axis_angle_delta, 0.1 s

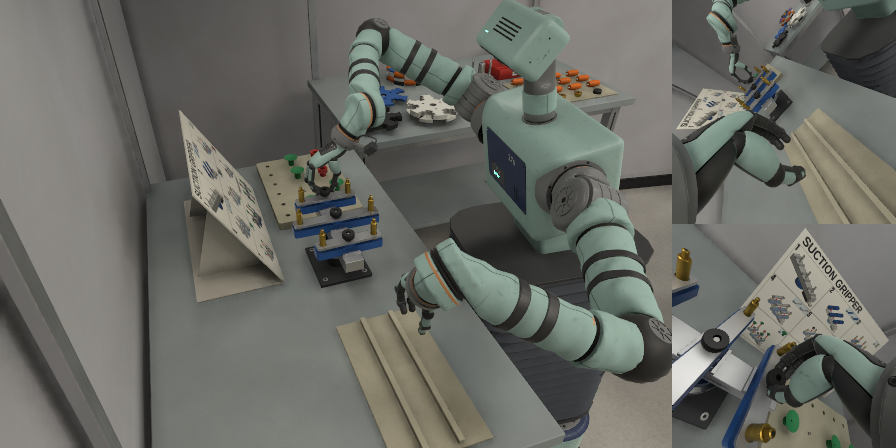R 520 -78 131, -1 1 -100, 100 -6 -1, 18, tips 11 22 104, 18 54 105, 3 52 105. L 442 356 140, 0 0 -100, -13 99 0, 36, tips 13 -15 104, 18 -64 105, 3 -63 105. Base. Camera 656 911 750, -13 -80 -58, -98 18 -3

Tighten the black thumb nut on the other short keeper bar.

right position: 0.0 0.2 0.1; rotation: -0.04 -0.02 -1.00 19.0; gripper: 0.3; thumb: 0.5 1.2 -0.3; index: -0.1 -0.9 -0.3; middle: 0.1 -0.3 -0.2
left position: 0.0 0.0 0.0; gripper: 3.6; thumb: 0.0 0.0 0.0
base: 0.0 0.0 0.0
